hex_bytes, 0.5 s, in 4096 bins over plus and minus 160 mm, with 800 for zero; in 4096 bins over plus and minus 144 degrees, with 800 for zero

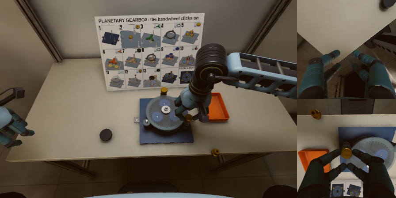R 138 441 243, 0 100 0, -100 0 -3, 25, tips 19 -20 131, 19 21 131, -19 8 127, -19 -7 127. L -375 403 157, 0 100 0, 77 0 -64, 28, tips 19 22 131, 19 -23 131, -19 -22 131, -19 21 131. Base. Head -1 56. Camera 538, 0 83 56, 100 0 0

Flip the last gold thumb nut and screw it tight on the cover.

8588BB7FC7FF8034E4B788007ED8008008128028008A383980075D82C800800800800800800BF3800800800800800800800800800800800800800800800800800
